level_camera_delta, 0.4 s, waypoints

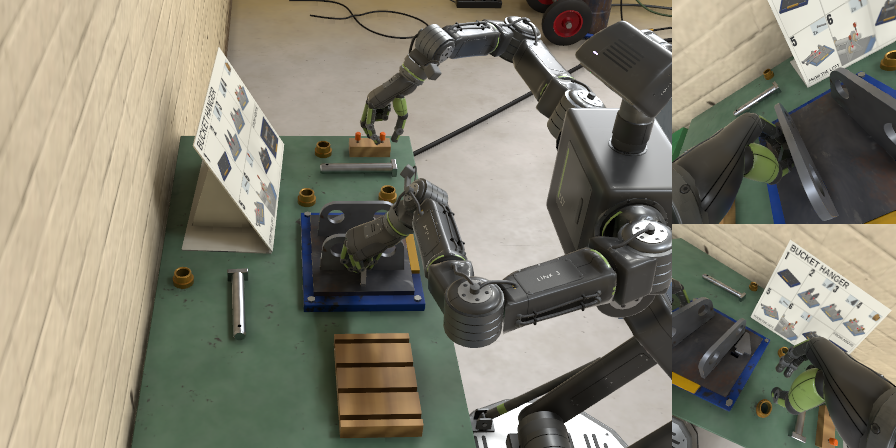R 141 1034 1647, 6 98 -18, -100 5 -6, 22, tips 15 28 124, 24 65 125, 6 66 125, -10 40 66, -22 39 60. L 93 1156 1366, 2 98 17, 100 -3 5, 5, tips 15 -37 124, 24 -57 125, 7 -58 125, -10 -43 56, -22 -42 51. Base. Camera 2072, 2 61 79, 100 -3 0

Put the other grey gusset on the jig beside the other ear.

R500500500501500500501t500499500i500500500m500500500r500500499l500500499 L500500500501501501515t500509500i500490500m500491500r500501502l500501503 B500500500
